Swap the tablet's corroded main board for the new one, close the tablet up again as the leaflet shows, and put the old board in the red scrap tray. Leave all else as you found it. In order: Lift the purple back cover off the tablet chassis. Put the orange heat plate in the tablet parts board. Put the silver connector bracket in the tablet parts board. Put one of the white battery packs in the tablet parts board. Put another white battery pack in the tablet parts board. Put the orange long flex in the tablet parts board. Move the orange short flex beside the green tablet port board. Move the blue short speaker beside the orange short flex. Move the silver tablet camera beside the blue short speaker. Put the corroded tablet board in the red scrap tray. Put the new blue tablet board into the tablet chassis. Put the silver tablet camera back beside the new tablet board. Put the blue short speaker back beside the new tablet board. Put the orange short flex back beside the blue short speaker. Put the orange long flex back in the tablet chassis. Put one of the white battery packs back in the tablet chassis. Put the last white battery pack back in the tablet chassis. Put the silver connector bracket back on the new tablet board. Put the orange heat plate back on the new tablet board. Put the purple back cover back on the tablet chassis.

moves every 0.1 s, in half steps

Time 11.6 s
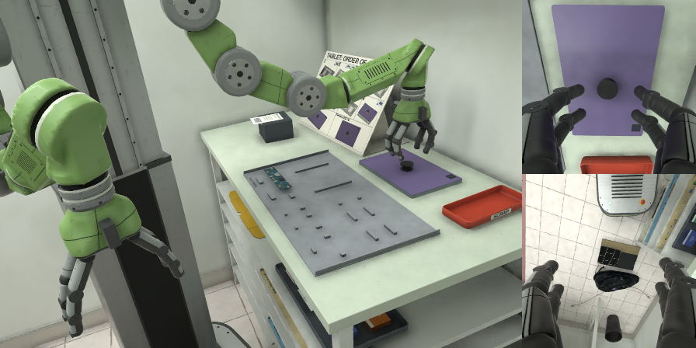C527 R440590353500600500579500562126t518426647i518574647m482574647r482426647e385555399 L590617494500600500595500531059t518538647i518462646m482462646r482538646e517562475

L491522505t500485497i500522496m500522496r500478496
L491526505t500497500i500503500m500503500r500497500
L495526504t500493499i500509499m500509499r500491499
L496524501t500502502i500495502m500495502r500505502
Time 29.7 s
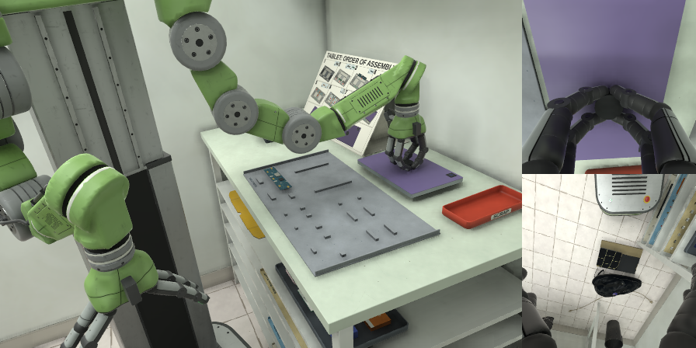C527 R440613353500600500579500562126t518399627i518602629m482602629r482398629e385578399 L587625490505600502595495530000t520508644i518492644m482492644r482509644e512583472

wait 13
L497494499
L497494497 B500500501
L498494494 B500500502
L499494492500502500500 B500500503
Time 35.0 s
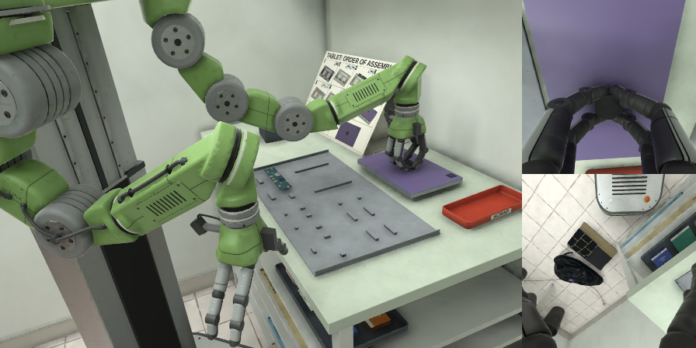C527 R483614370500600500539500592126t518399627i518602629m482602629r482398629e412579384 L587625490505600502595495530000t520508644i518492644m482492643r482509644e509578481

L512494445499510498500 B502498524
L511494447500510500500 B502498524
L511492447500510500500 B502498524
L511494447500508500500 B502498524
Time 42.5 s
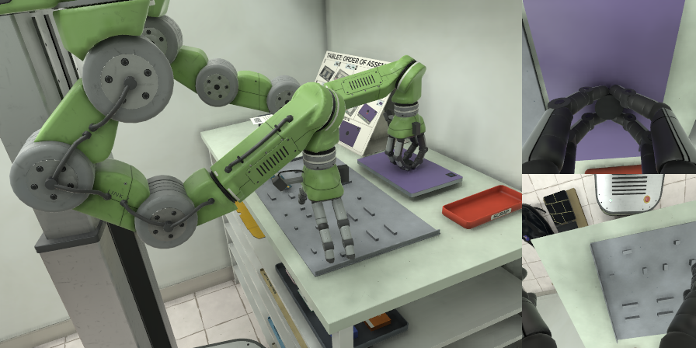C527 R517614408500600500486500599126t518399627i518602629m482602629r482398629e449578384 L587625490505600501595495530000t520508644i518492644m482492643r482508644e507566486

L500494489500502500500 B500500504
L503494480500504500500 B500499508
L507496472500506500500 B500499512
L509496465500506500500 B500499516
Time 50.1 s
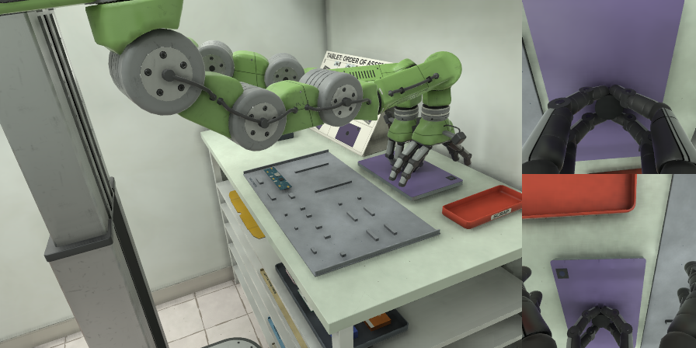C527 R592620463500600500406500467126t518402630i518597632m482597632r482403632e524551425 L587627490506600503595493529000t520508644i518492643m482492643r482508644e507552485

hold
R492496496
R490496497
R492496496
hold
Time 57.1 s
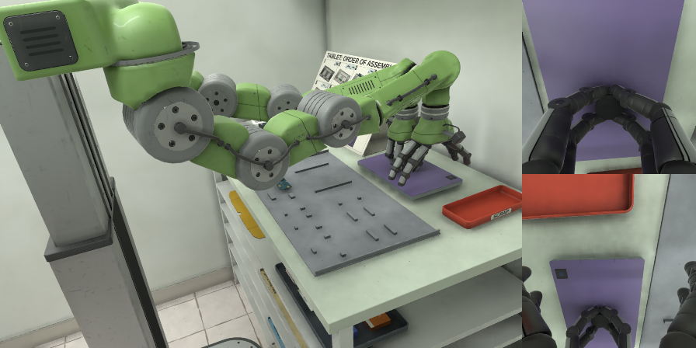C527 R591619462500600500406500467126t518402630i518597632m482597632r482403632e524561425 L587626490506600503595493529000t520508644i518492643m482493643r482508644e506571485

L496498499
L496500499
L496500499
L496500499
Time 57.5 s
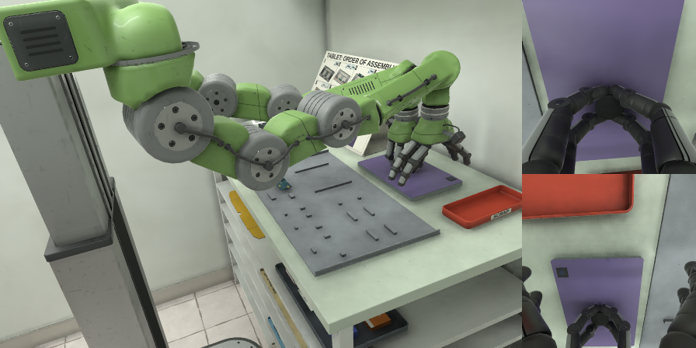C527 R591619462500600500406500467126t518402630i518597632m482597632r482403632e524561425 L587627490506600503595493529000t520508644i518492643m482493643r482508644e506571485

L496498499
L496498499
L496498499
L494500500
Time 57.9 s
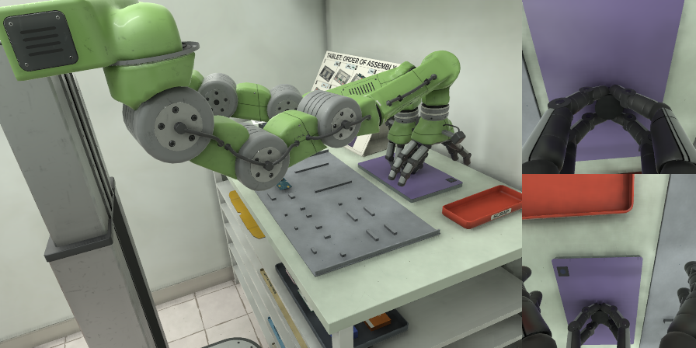C527 R591619462500600500406500467126t518402630i518597632m482597632r482403632e524561425 L587628490506600503595493529000t520508644i518492643m482493643r482508644e506571485

hold
L494500500
hold
L496494499
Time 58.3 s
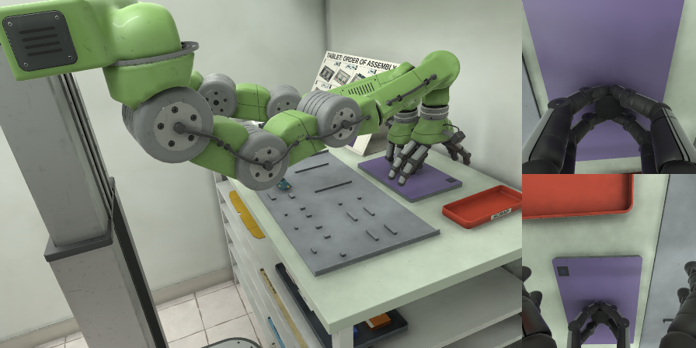C527 R591619462500600500406500467126t518402630i518597632m482597632r482403632e524561425 L587628490506600503595493529000t520508644i518492643m482493643r482508644e506572485

hold
hold
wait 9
R499500503t500502502i500499500m500499500r500501500
R502504506t500503502i500496503m500496503r500504503
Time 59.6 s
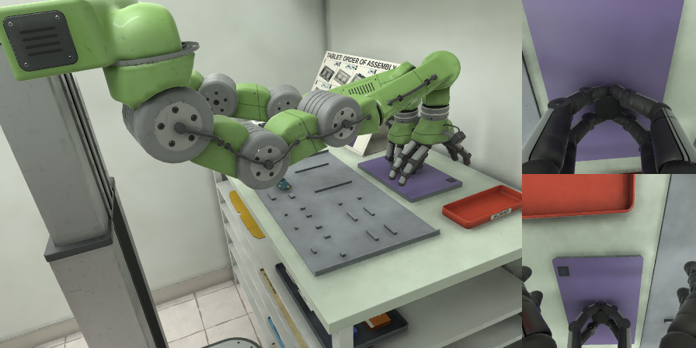C527 R592619463500600500406500467126t518403631i518595633m482595633r482405633e524561425 L587628490506600503595493529000t520507644i518492643m482493643r482508644e506571485

R509510512t500502502i500499500m500499500r500501500
R512514515i500501500m500501500r500499500
R512518517i500502499m500502499r500498499e520496514
R509522514 Le503494501
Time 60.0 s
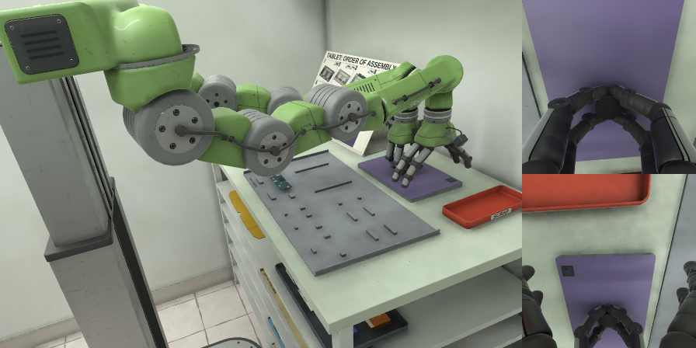C527 R595623466500600500406500467126t518405632i518596633m482596633r482404633e527559427 L587628490506600503595493529000t520507644i518492643m482493643r482508644e506572485

R505524507
R501520504
R495526498
R497514499
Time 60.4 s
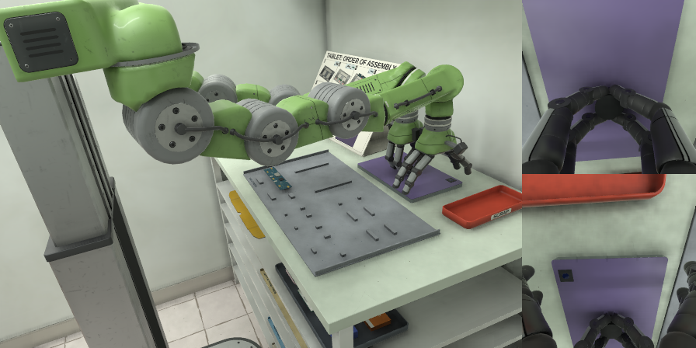C527 R596628467500600500406500467126t518405632i518596633m482596633r482404633e529559428 L587628490506600503595493529000t520507644i518492643m482493643r482508644e506571485

R495506498
hold
R495498498
hold
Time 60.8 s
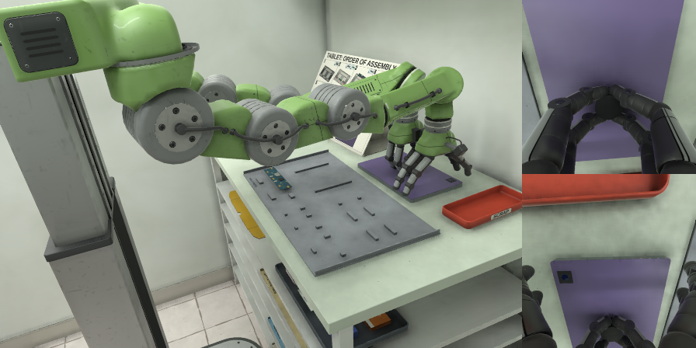C527 R596629467500600500406500467126t518405632i518596633m482596633r482404633e529559428 L587628490506600503595493529000t520507644i518493643m482493643r482508644e506572485

hold
hold
R493500498
R492502496
R492502496
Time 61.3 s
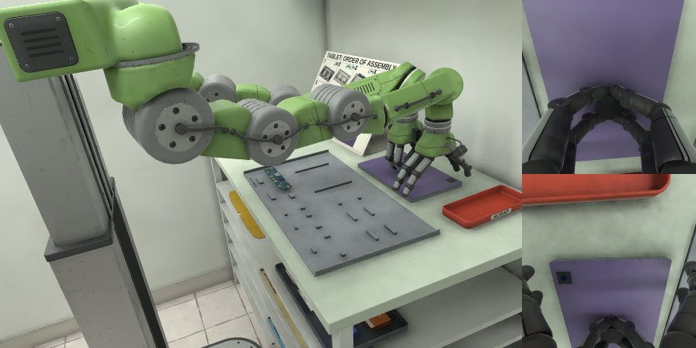C527 R596630467500600500406500467126t518405632i518596633m482596633r482404633e529560428 L587628490506600503595493529000t520507644i518493643m482493643r482508644e506571485

R492502496
R493502498
R493504498
R493502498
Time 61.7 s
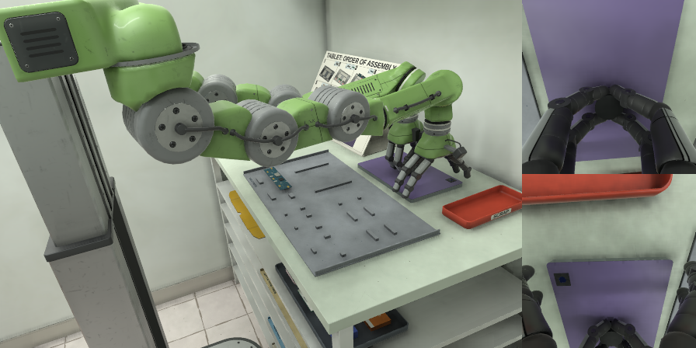C527 R595631467500600500406500467126t518405632i518596633m482596633r482404633e528560428 L587628490506600503595493529000t520507644i518493643m482493643r482508644e506571485

R493502498
R492502496
hold
R494502496
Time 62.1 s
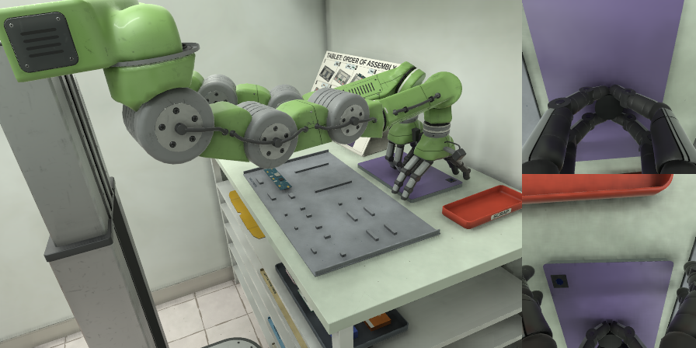C527 R595632467500600500406500467126t518405632i518596633m482596633r482404633e528561428 L587628490506600503595493529000t520507644i518493643m482493643r482508644e506571485

R497502497
R495502498
R493502498
R493504498
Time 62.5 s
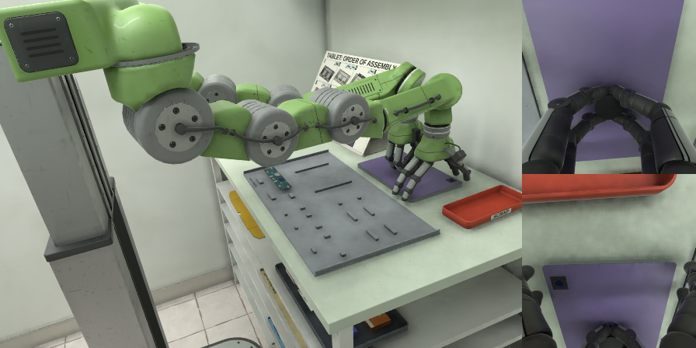C527 R595633467500600500406500467126t518405632i518596633m482596633r482404633e528561428 L587628490506600503595493529000t520507644i518493643m482493643r482508644e506571485

R493504498
R495502498
R495502498
R495502498
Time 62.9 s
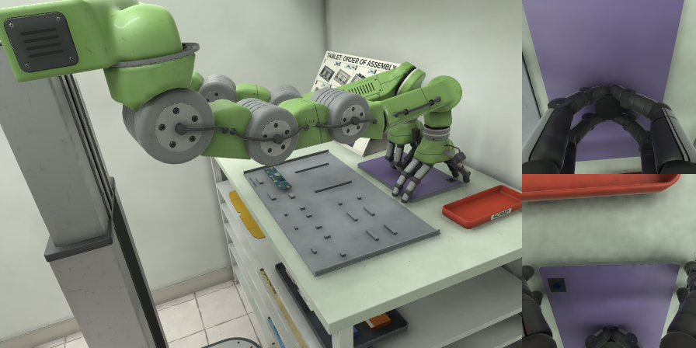C527 R595634467500600500406500467126t518405632i518596633m482596633r482404633e529561428 L587628490506600503595493529000t520507644i518493643m482493643r482508644e506571485

R495502498
R495502498
R492504496
hold
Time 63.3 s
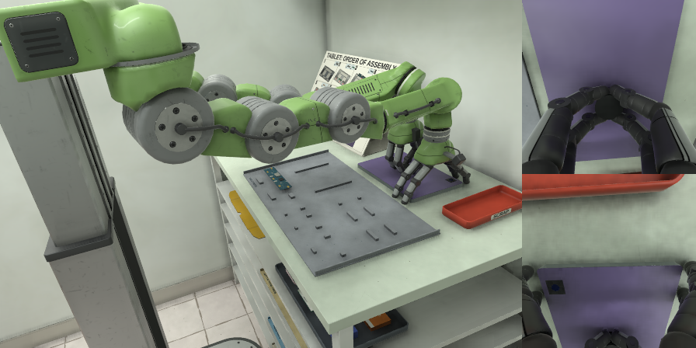C527 R595635467500600500406500467126t518405632i518596633m482596633r482404633e529561429 L587628490506600503595493529000t520507644i518493643m482493643r482508644e506571485

hold
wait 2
R493496498t500504503i500498501m500498501r500503501
R493492498t500509507i500492505m500492505r500508505
Rt500512509i500488508m500488508r500512508
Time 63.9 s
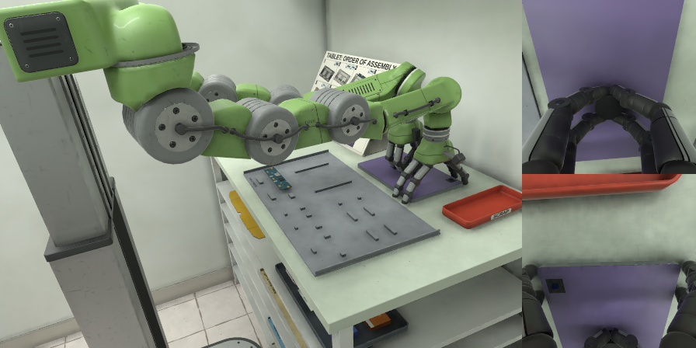C527 R595634467500600500406500467126t518409636i518592635m482592635r482408635e529562429 L587628490506600503595493529000t520507644i518493643m482493643r482508644e506571485

Rt500505504i500489508m500489508r500511508
Ri500496503m500496503r500506504
Rt500506503i500488506m500488506r500510505
Rt500520508i500468511m500468511r500530510
Rt500533511i500449512m500449512r500550512
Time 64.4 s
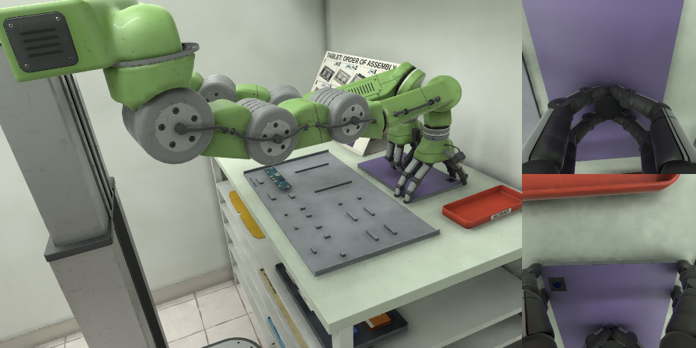C527 R595634467500600500406500467126t518413638i518588638m482588638r482413638e529561429 L587628490506600503595493529000t520507644i518493643m482493643r482508644e506572485

Rt500536511i500444511m500444511r500555511
Rt500537510i500443510m500443510r500556510
Rt500537510r500557510
Rt500537510
hold
Rt500535510i500446511m500446511r500554511
Rt500533510i500450511m500450511r500549511
Rt500529509i500456511m500456511r500544511
Rt500524508i500462511m500462511r500537511
Rt500523508i500465511m500465511r500534511
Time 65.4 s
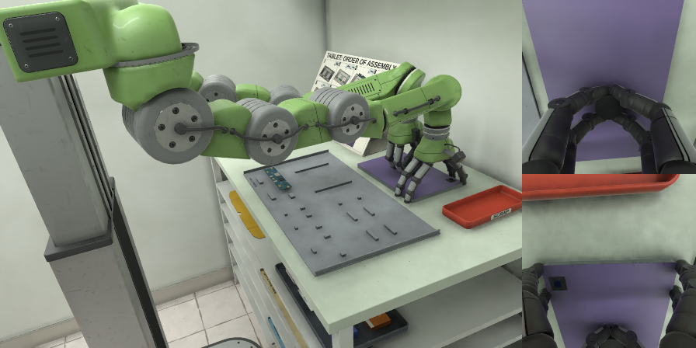C527 R595633467500600500406500467126t518414639i518587638m482587638r482414639e529561429 L587628490506600503595493529000t520507644i518493643m482493643r482508644e506572485

Rt500522508i500467511m500466511r500532510 L496492499
Rt500523509i500464512m500463512r500535511 L496490499
Rt500526509i500460512m500459512r500539511
Rt500529510i500455512m500455512r500543511 L496490499
Rt500531510i500453512m500452512r500546511 L496490499
Rt500533510i500448512m500448512r500550511 L496488499
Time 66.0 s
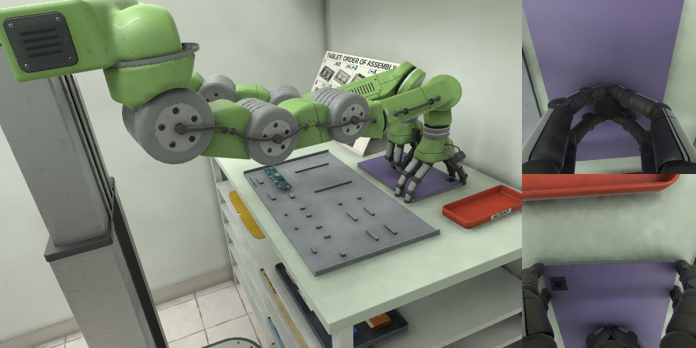C527 R595633467500600500406500467126t518414639i518587638m482587638r482414639e529561429 L587628490506600504595493529000t520507644i518493643m482493643r482508644e506572485

Rt500534510i500447512m500447512r500551511
hold
L496488499
hold
Rt500532510i500450512m500449512r500548511
Rt500531510i500452512m500451512r500546511
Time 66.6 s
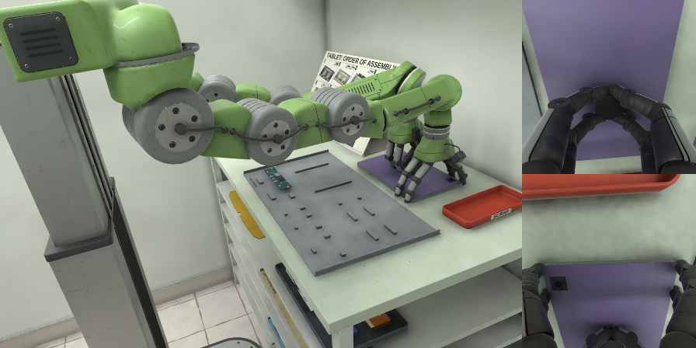C527 R595633467500600500406500466126t518415639i518587638m482587638r482414639e529561429 L587628490506600504595493529000t520507644i518493643m482493643r482508644e506572485

Rt500530509i500454512m500453512r500544511
Rt500528509i500456512m500455512r500542511
Ri500457512m500456512r500541511
Rt500527509m500457512r500540511
Ri500458512
hold
hold
Lt498476486i500534477m500533477r500465476
Lt498474484i500536474m500536474r500463473
Lt498474483i500537473r500462472
Ri500457512m500456512 Lt498474483m500536473
hold
hold
hold
hold
R494508494 L496488501
L496488499
Rt500528509i500456512m500455512
hold
hold
Rt501529509i500455512m500453512r500542511
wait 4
L497486499
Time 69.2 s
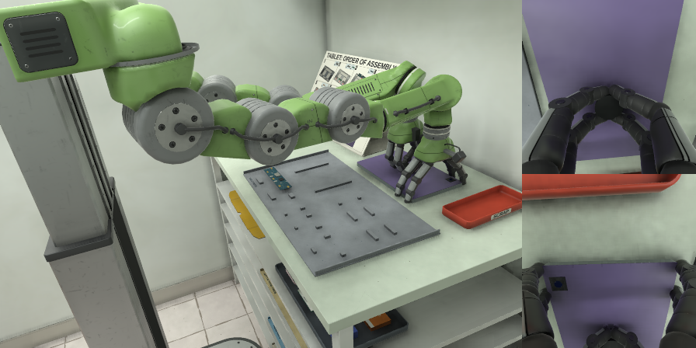C527 R595633467500600500406500466126t519415639i518587638m482587638r482414639e529561428 L587628490506600505595493529000t520506643i518493643m482494643r482508644e506572484

R494510496
hold
hold
R492510495 L497486499
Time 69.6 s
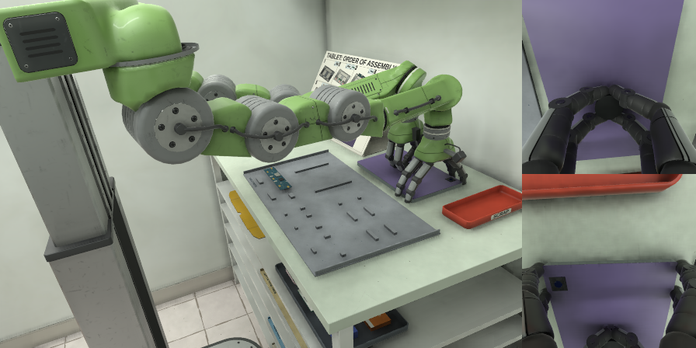C527 R596633467500600500406500466126t519415639i518587638m482588638r482415639e529560429 L587627490506600505595493529000t520506643i518493643m482494643r482508644e506571484

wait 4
Rt500528509m500452512r500540511
hold
hold
hold
R492512495 L496486499
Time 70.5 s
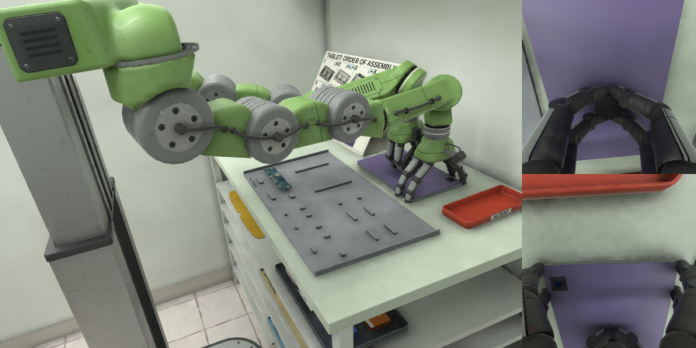C527 R596633467500600500406500466126t519415639i518587638m482588638r482414639e529561429 L587627490506600505595493529000t520506643i518493643m482494643r482507644e506571484

hold
hold
L497484499
hold
hold
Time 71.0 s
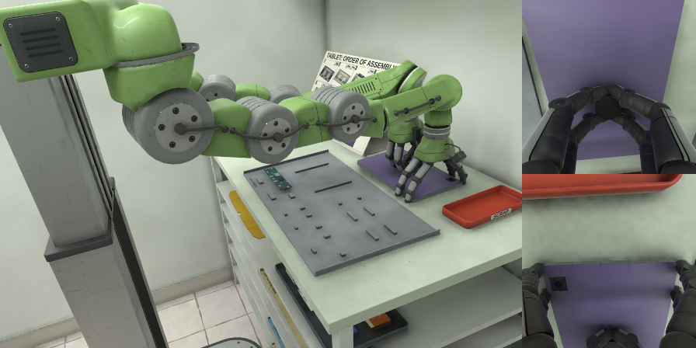C527 R596633467500600501406500466126t519415639i518587638m482588638r482414639e529561429 L587627490506600505595493529000t521506643i518493643m482494643r482508644e506571484

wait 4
R492512495497502499500t500528509i500454512m500451512 L497486499493500498500
R492512495496502499500 L498484501491500499500
hold
hold
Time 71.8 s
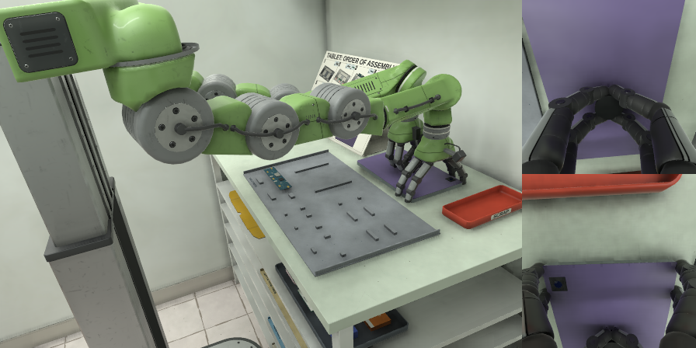C527 R596633467500600499406500466126t518415639i518587638m482588638r482414639e529559429 L587627490506600504595493529000t521506643i518493643m482493644r482507644e506571485

R491512493
hold
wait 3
R491512493497502499500 L497484499493500498500
R491512493495502498500 L497484499490500497500
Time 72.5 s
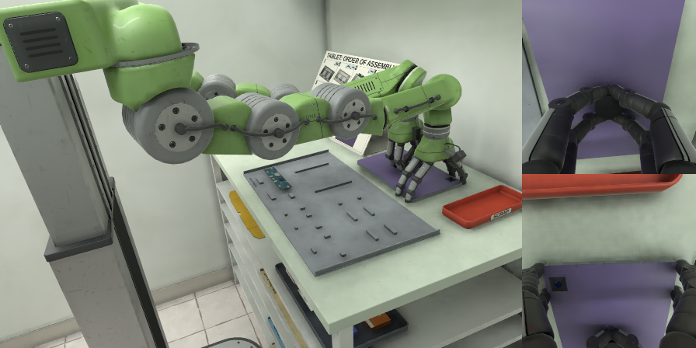C527 R596633467501600499406500466126t518415639i518587638m482588638r482414639e529560429 L587627490506600504595493529000t521506643i518493643m482494644r482507644e506571485

Rm500450512
L497482499
hold
hold
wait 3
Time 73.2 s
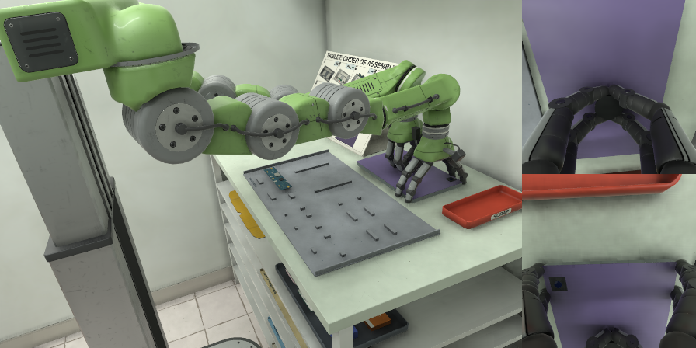C527 R596633467501600498406501466126t518415639i518587638m482588638r482414639e529559430 L587627490506600503595493530000t521506643i518493643m482494644r482507644e506572485

R492512495
R492512495496504499500 L498480501490502497500
hold
R492510495497502499500
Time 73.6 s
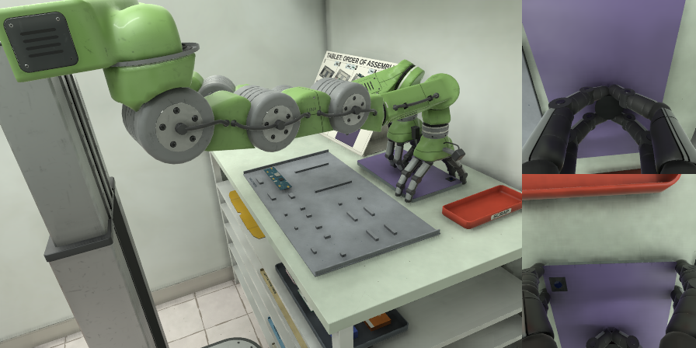C527 R596633467501600497406500466126t518415639i518587638m482588638r482414639e529557430 L587627490507600502595493529000t521506643i518494643m482494644r482508644e506572485

hold
Rm500449512r500539511
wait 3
R490512491497504499500e496518499 L497482499490500497500
R488512491495504498500e494530500 L497480499489500498500
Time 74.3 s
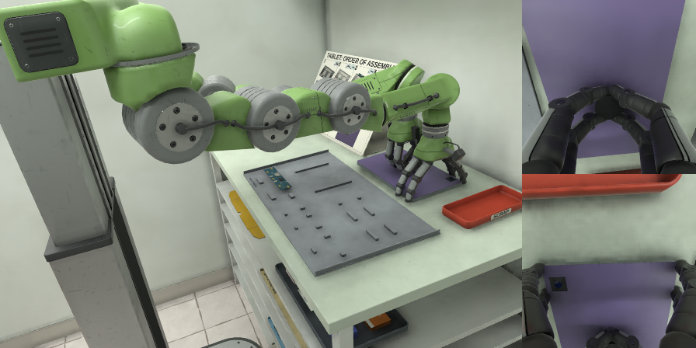C527 R596633467501600497406500466126t518415639i518587638m482588638r482414639e529558430 L587627490507600502595493529000t521506643i518494643m482494644r482508645e506572485

L498480501
hold
Rm500448512
hold
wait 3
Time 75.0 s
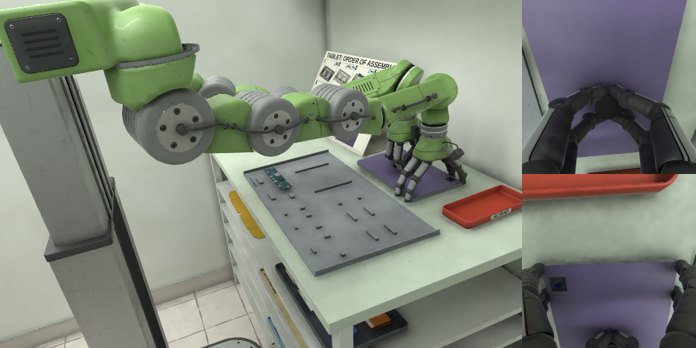C527 R596633467502600495406500466126t518415639i518587638m482588638r482414639e529560430 L587627490507600501595493529000t521506643i518494643m482493644r482507645e506572486

L497478499490500497500
L497476499488500496500
hold
L498478501
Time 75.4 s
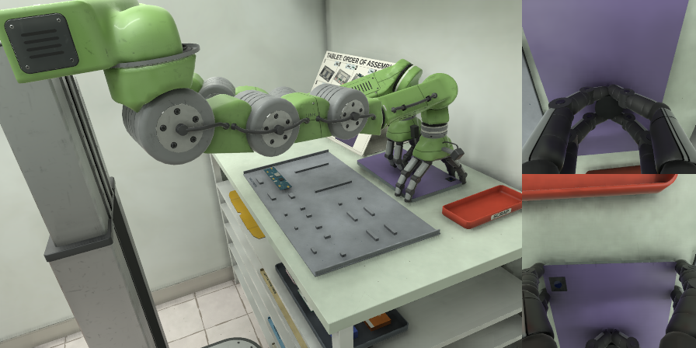C527 R596633467502600495406500466126t518415639i518587638m482588638r482414638e529560430 L587627490508600499595493529000t521504642i518494642m482494644r482508645e505573486

Lt497477485i500535475m500537471r500461470
hold
hold
Rm500447512
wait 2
L498478501490500497500
L498478501489500498500
hold
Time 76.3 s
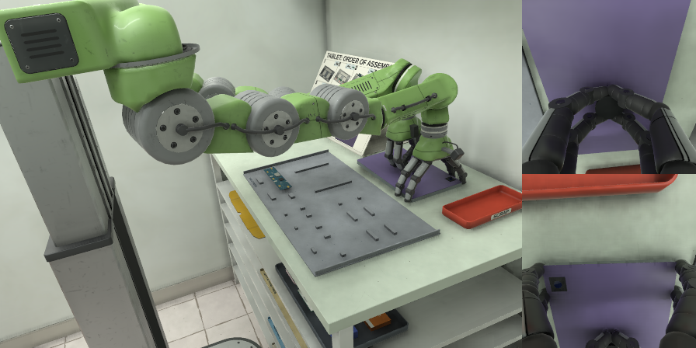C527 R596633467502600496406500466126t518415639i518587638m482588638r482414638e529560430 L587627490508600498595493529000t521504642i518494642m482494645r482508645e505573487

L498478501490500497500
hold
hold
hold
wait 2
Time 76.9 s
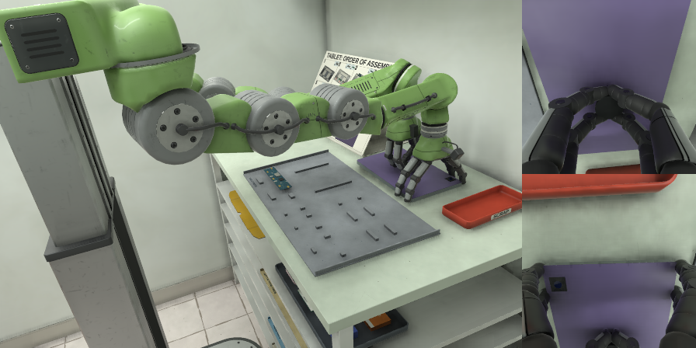C527 R595633467502600496406500466126t518415639i518587638m482588638r482414638e529560430 L587627490508600498595493529000t521504642i518494642m482494645r482508645e505573487

R495510491500502500500 L497480499493500498500
R495508491 L497482499495500498500
R495508491502502499500m500446512 L497486499496500499500
R493508492502502499500 L497490499496500499500
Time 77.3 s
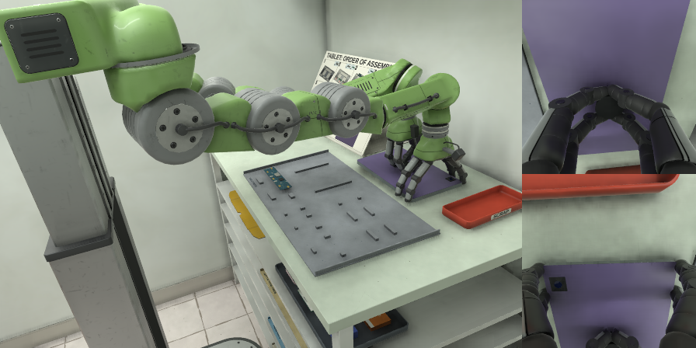C527 R596633467501600497406500466126t518415639i518587638m482587638r482414639e529559430 L587627490508600500595493530000t521504642i518494642m482494644r482508645e505573486

R493504492502502499500 L496492499498500501500
R493504492502502499500 L496494499
R493502492503502501500 L496496499501500502500
R494502494503502501500t501527509i500456512r500539511e500516494 L494498500
